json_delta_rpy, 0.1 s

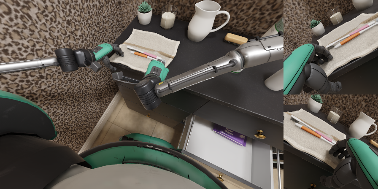R 424 62 854, 37 12 -92, 92 -18 34, 61, tips 15 10 125, 21 85 125, 4 87 125, -12 87 122, -27 88 109. L 469 237 853, 30 -26 -92, -91 22 -36, 62, tips 15 -9 125, 21 -85 125, 4 -87 125, -12 -87 122, -27 -88 109. Base. Head 14 55. Camera 132 18 1249, 42 14 -89, 24 -97 -4

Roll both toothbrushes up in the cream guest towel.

{"right": {"position": {"x": -1.9, "y": 0.3, "z": -1.2}, "rotation": {"roll": -0.3, "pitch": -1.1, "yaw": 0.3}, "grip": 0.65}, "left": {"position": {"x": -2.1, "y": 1.1, "z": -1.2}, "rotation": {"roll": -0.3, "pitch": -1.1, "yaw": 0.0}}}
